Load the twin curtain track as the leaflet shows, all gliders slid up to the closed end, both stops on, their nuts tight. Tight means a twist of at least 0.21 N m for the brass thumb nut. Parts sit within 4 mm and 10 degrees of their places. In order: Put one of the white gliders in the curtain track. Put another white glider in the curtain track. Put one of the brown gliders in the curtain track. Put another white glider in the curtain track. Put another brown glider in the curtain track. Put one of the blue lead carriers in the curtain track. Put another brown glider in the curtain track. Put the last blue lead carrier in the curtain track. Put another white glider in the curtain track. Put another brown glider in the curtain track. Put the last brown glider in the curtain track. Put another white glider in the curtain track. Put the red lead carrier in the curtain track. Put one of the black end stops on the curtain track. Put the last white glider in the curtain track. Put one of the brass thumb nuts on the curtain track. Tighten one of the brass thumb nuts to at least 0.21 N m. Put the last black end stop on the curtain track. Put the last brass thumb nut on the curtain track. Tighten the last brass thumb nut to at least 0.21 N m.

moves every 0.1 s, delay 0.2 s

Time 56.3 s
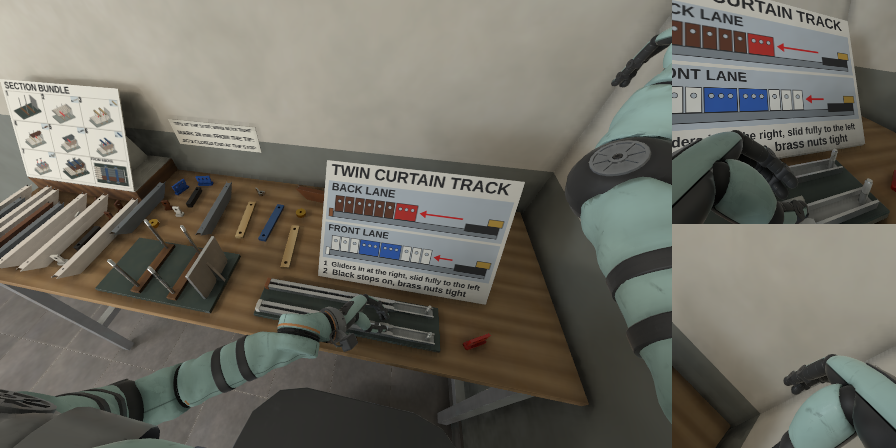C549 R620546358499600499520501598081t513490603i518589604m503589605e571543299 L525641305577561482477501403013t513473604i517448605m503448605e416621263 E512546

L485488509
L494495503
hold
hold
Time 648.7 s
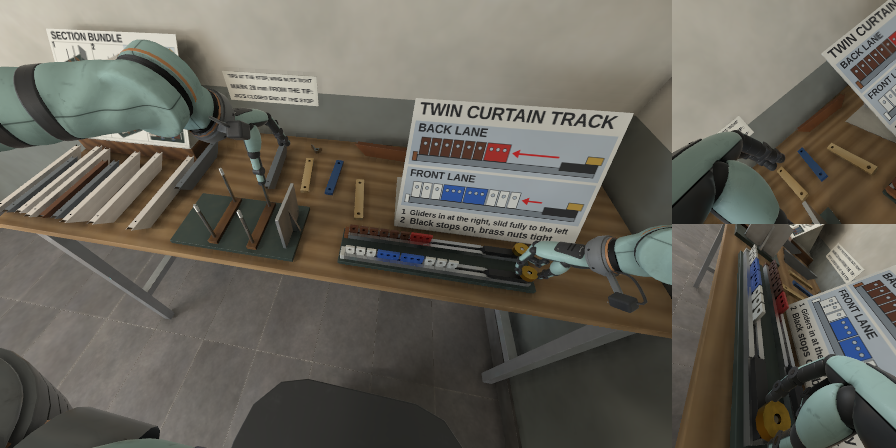C552 R598625314500600498437501577010t502524605i524555606m505537558e633554233 L473574344524597502471509405081t513510603i518413605m504411605e386532292 E512546

Rt510511497i495490497
Rt508512497
Rt503499500i498502500
Rt502496499i499505500
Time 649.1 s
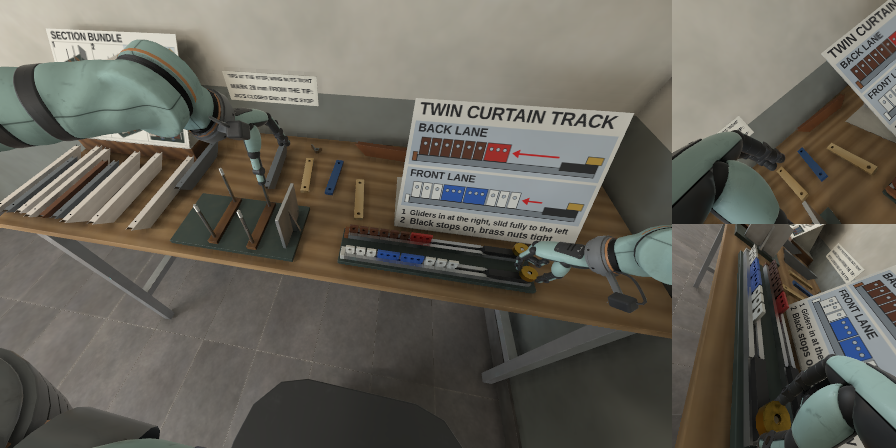C552 R598625314500600498437501577014t513521605i513558605m505537558e633554233 L473574344524597502471509405081t513510603i518413605m504411605e386532292 E512546

Rt500495500
Rt494497500i505502500
Rt487501500i513498500
Rt483506500i516494500
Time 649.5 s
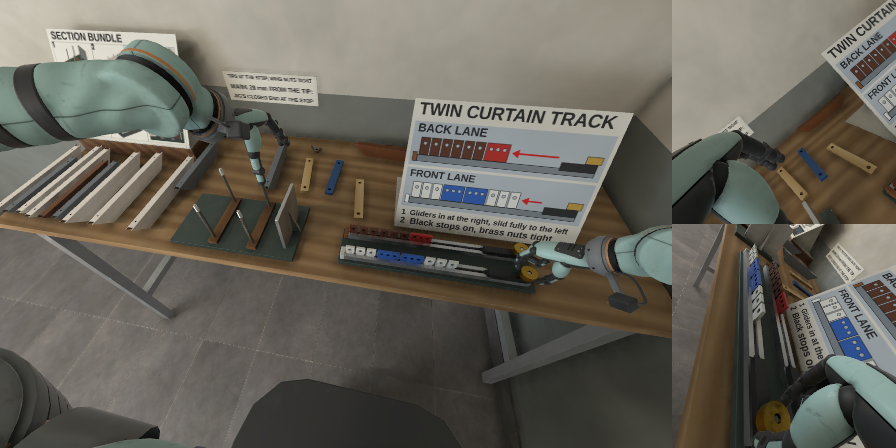C552 R598625314500600498437501577019t515518605i512562605m505537558e633554233 L473574344524597502471509405081t513510603i518413605m504411605e386532292 E512546

Rt487508500i513492500
Rt495509499i505492499
Rt504512499i497490498
Rt508512499i493488497
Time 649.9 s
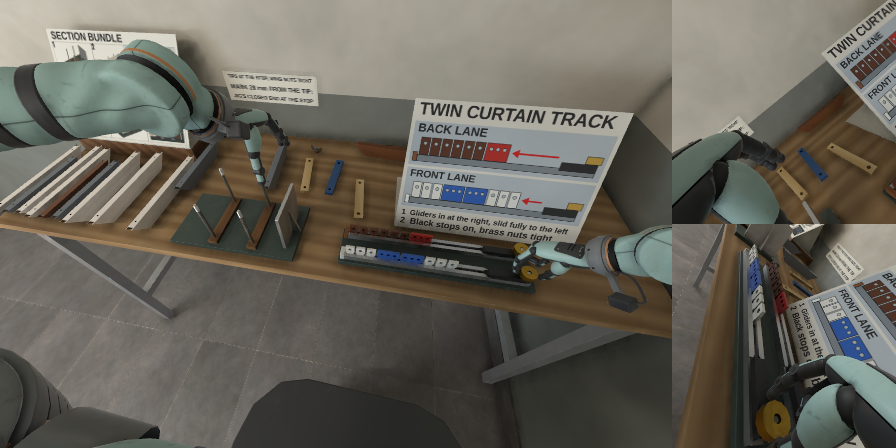C552 R598625314500600498437501577012t497522605i529557606m505537558e633554233 L473574344524597502471509405081t513510603i518413605m504411605e386532292 E512546

Rt509507500i494492498
Rt510506500
Ri494493498
Rt511507499i494494498
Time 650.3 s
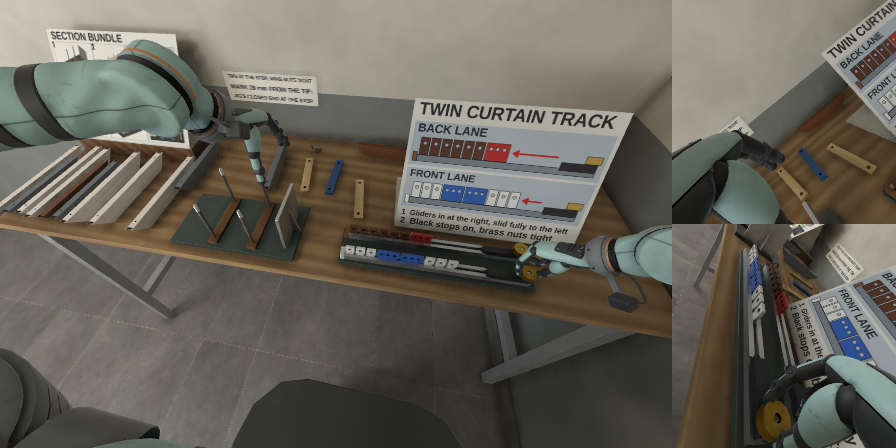C552 R598625314500600498437501577005t499527605i526552605m505537558e633554233 L473574344524597502471509405081t513510603i518413605m504411605e386532292 E512546

Rt512507498i493494497
Rt512508497i492493497
Rt512509497i493492497
Rt511510497i494490497
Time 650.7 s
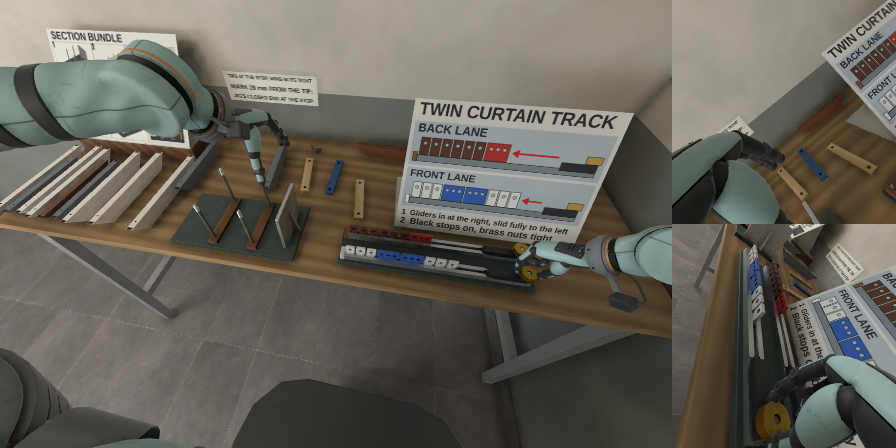C552 R598625314500600498437501577010t503524605i522555605m505537558e633554233 L473574344524597502471509405081t513510603i518413605m504411605e386532292 E512546

Rt509511497i496490498
Rt505500500i497501500
Rt503497500i499504500
Rt501495500i499504500
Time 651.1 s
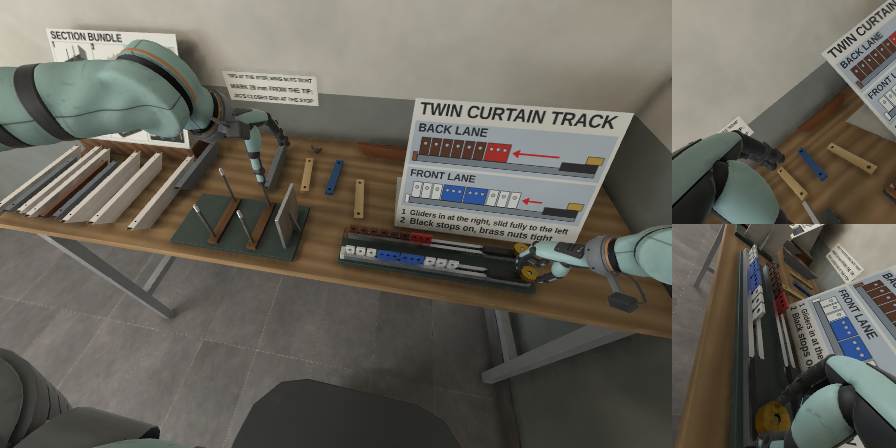C552 R598625314500600498437501577014t513521605i513558605m505537558e633554233 L473574344524597502471509405081t513510603i518413605m504411605e386532292 E512546

Rt497496500i503503500
Rt489499500i509500500
Rt484504500i515496500
Rt484508499i515493500
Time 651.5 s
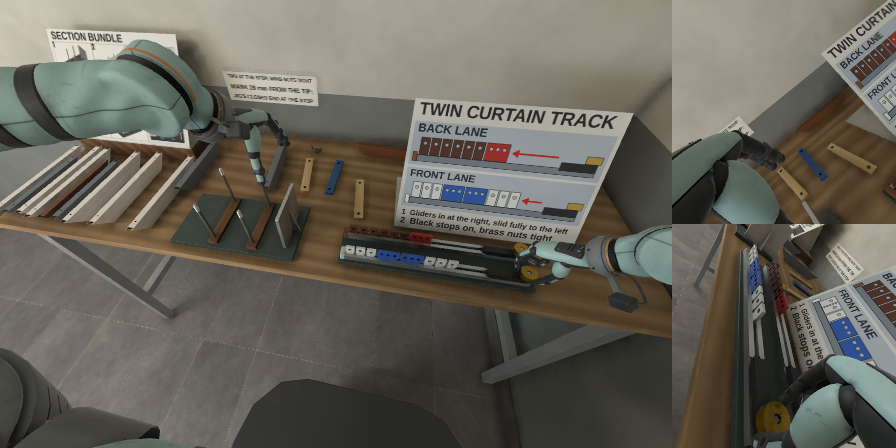C552 R598625314500600498437501577020t513517605i513563605m505537558e633554233 L473574344524597502471509405081t513510603i518413605m504411605e386532292 E512546

Rt491509499i508492499
Rt500510500i500490499
Rt507512500i494488498
Rt509511500i494489498
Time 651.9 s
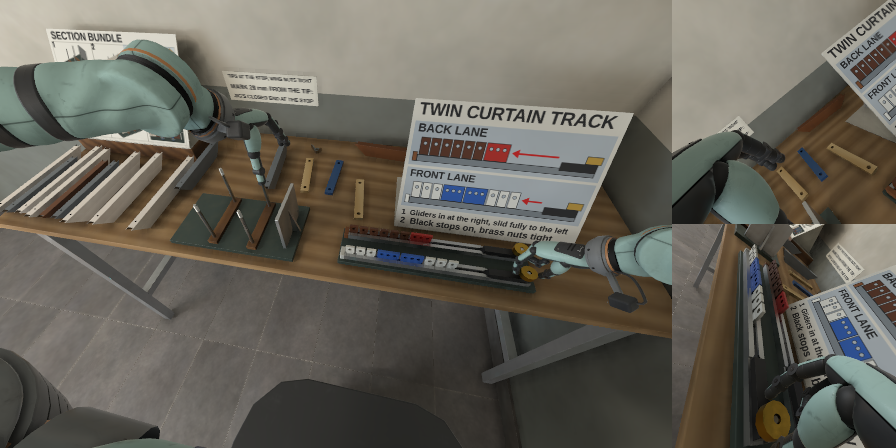C552 R598625314500600498437501577009t496524604i529556605m505537558e633554233 L473574344524597502471509405081t513510603i518413605m504411605e386532292 E512546

Rt510507500i495492498
Ri494493498
Rt511506499i493493497
Rt512506498i493494497
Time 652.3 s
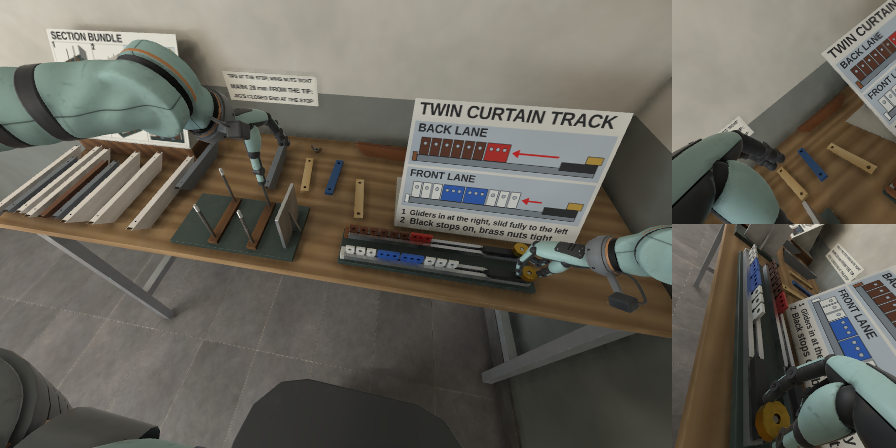C552 R598625314500600498437501577006t500526605i526553606m505537558e633554233 L473574344524597502471509405081t513510603i518413605m504411605e386532292 E512546

Rt512507498i492493497
Rt512509497i492492497
Rt512510497i493491497
Rt510511497
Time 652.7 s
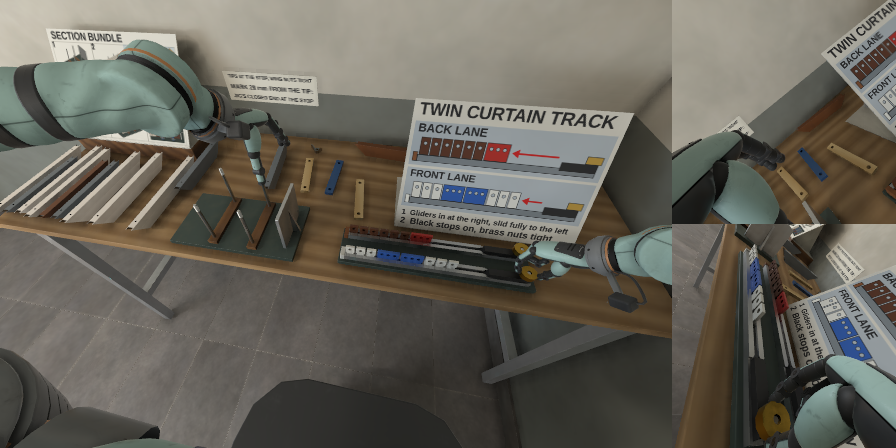C552 R598625314500600498436501577013t506522605i518558606m505537558e633554233 L473574344524597502471509405081t513510603i518413605m504411605e386532292 E512546

Rt508512497i498489498
Rt504498500i498502500
Rt502495500i498504500
Rt499495500i500504500
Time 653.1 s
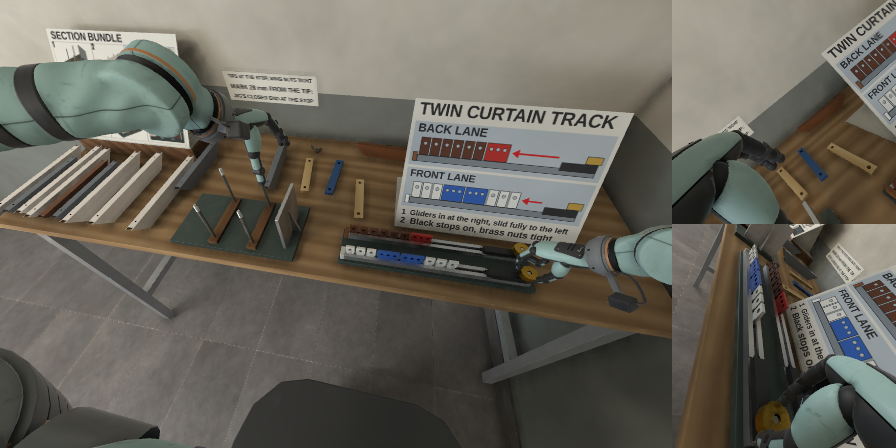C552 R598625314500600498437501577015t514521605i512560606m505537558e633554233 L473574344524597502471509405081t513510603i518413605m504411605e386532292 E512546

Rt493497500i507502500
Rt486502500i514497500
Rt483507500i516493500
Rt488509499i511492499
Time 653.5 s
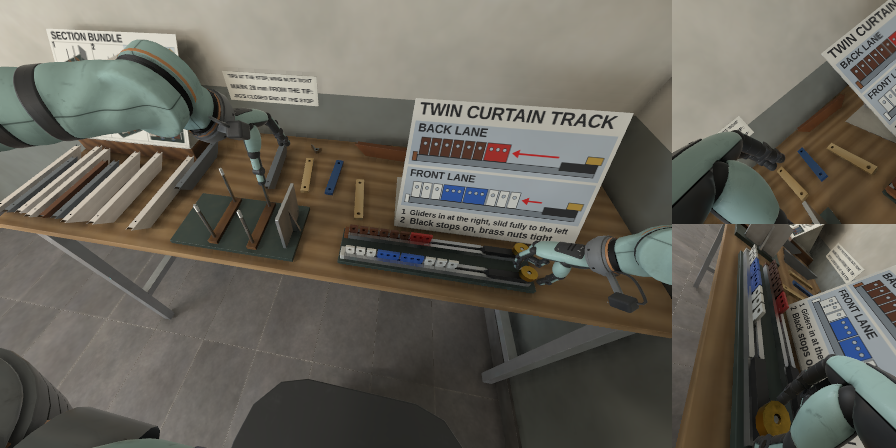C552 R598625314500600498437501577020t508517605i519563606m505537558e633554233 L473574344524597502471509405081t513510603i518413605m504411605e386532292 E512546

Rt497510499i503491499
Rt505511500i496490498
Rt508512500i493489498
Rt510507500i494492498
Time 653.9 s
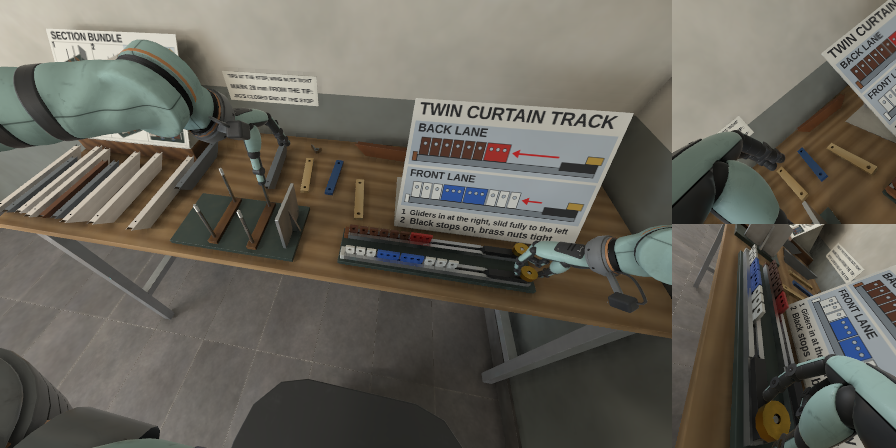C552 R598625314500600498437501577006t498526605i528553605m505537558e633554233 L473574344524597502471509405081t513510603i518413605m504411605e386532292 E512546

hold
Rt510507499i494493497
Rt511507498i493493497
Rt512507498i492493497
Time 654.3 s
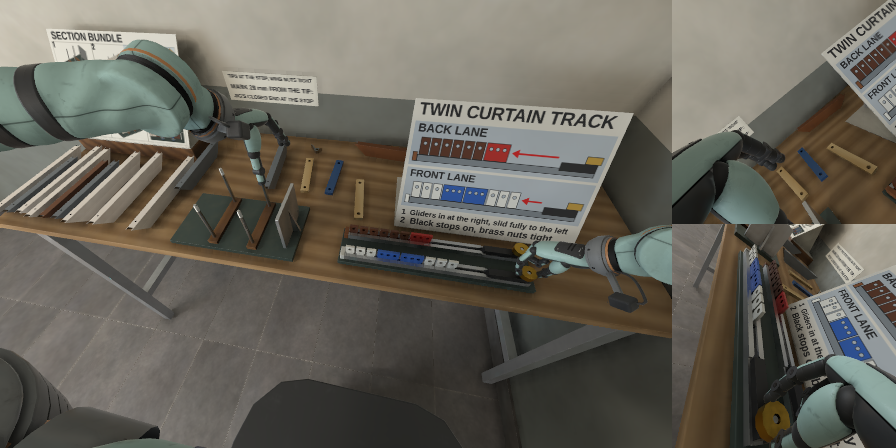C552 R598625314500600498437501577007t500526605i526553606m505537558e633554233 L473574344524597502471509405081t513510603i518413605m504411605e386532292 E512546

Rt513508497i493492497
Rt512509497i493491497
R500499499t511511497i494490497
Rt509512497
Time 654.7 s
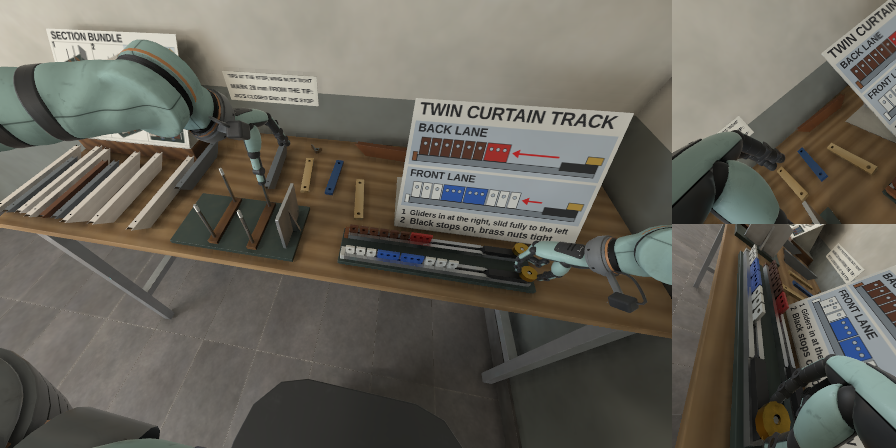C552 R598625314500600498437501577013t507522605i519558606m505537558e633554233 L473574344524597502471509405081t513510603i518413605m504411605e386532292 E512546

Rt505499500i497501500
Rt503496500i499503500
Rt501496500i499504500
Rt496497500i504502500
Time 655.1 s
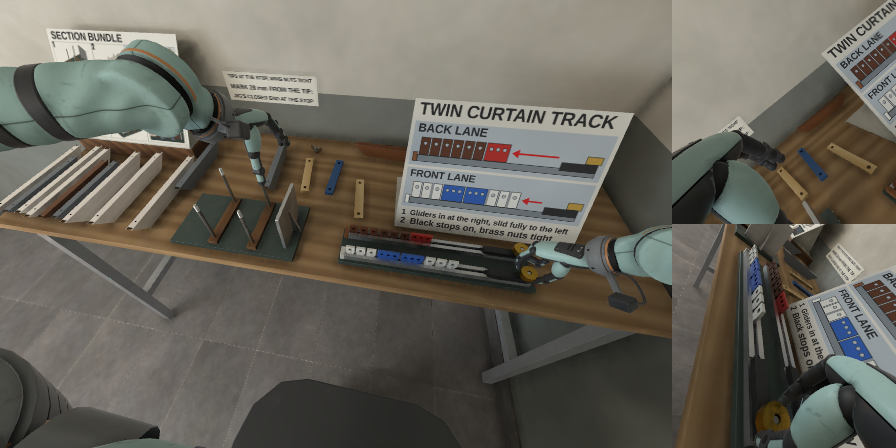C552 R598625314500600498437501577017t515520605i512561605m505537558e633554233 L473574344524597502471509405081t513510603i518413605m504411605e386532292 E512546

Rt488500500i511499500
Rt483505500i516495500
Rt485508499i514493500
Rt493509500i506492500
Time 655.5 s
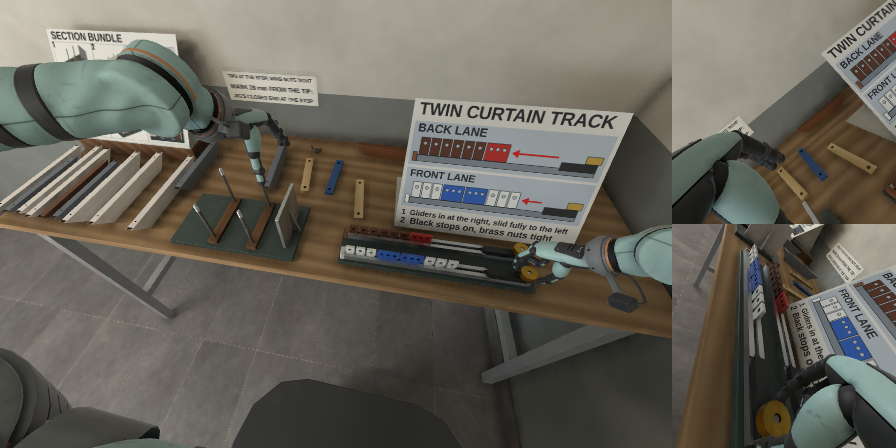C552 R598625314500600498437501577020t507517605i519562606m505537558e633554233 L473574344524597502471509405081t513510603i518413605m504411605e386532292 E512546

Rt502511500i498490499
Rt508512500i494488498
Rt510508500i494491498
hold
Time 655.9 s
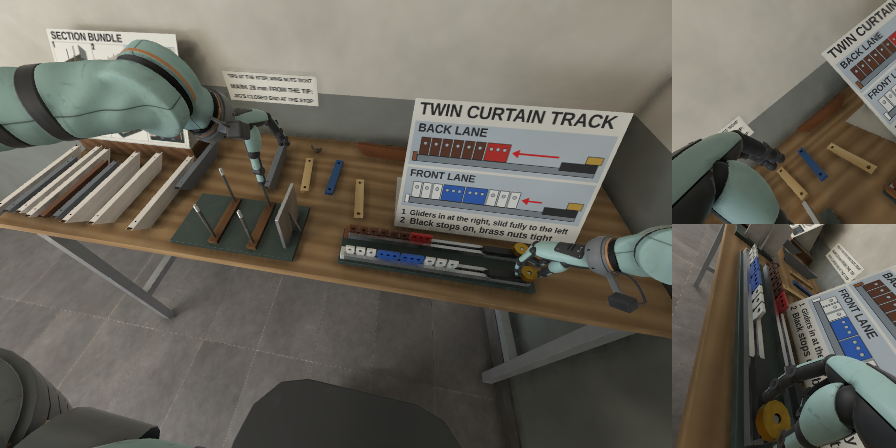C552 R598625314500600498437501577006t498527605i528553606m505537558e633554233 L473574344524597502471509405081t513510603i518413605m504411605e386532292 E512546

Rt510507499i494492497
Rt510507499i493493497
Rt512507498i492493497
Rt513508498i492492497
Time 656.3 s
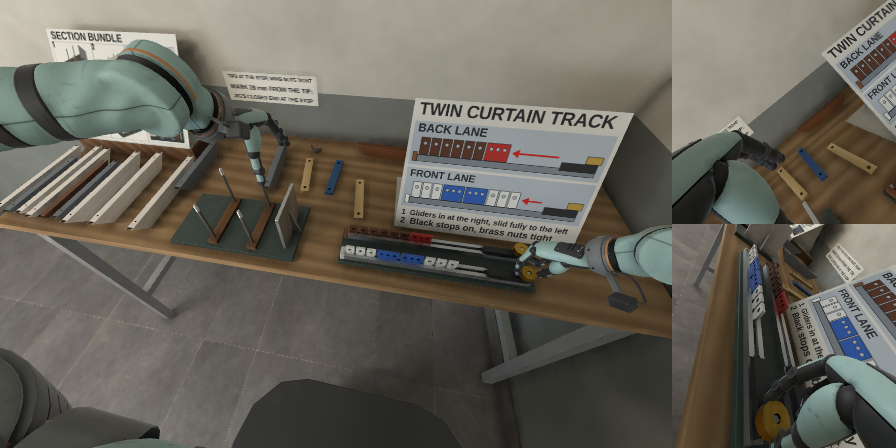C552 R598625314500600498437501577008t501525605i525555606m505537558e633554233 L473574344524597502471509405081t513510603i518413605m504411605e386532292 E512546

Rt513509497i493491497
Rt511510497i493490497
Rt510511497
Rt505500500i496500500
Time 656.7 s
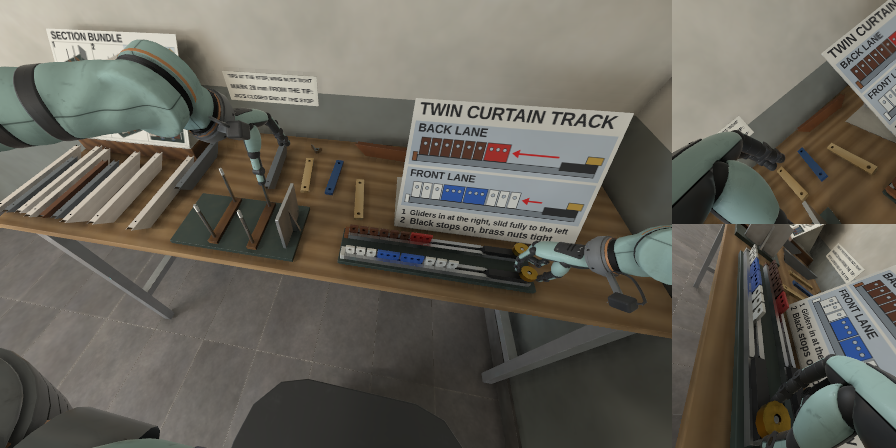C552 R598625314500600498437501577014t510521605i516559606m505537558e633554233 L473574344524597502471509405081t513510603i518413605m504411605e386532292 E512546

Rt503498500i498502500
Rt502496500i499504500
Rt498496500i501503500
Rt491498500i508501500
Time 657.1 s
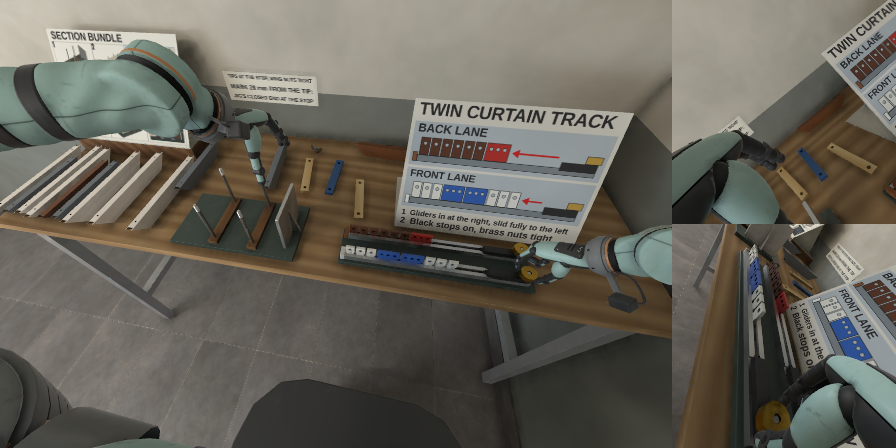C552 R598625314500600498437501577018t515519605i512562606m505537558e633554233 L473574344524597502471509405081t513510603i518413605m504411605e386532292 E512546

Rt484503500i514496500
Rt483507499i516493499
Rt490509499i510492499
Rt499510500i502491499
